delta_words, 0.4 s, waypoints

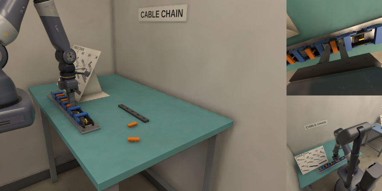R -338 364 917, 0 100 0, 59 0 -81, 31. Base. Camera 414, 0 33 94, 100 -1 0

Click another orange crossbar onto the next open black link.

R right 4 up 15 near 2 tipaway 0 B500500500
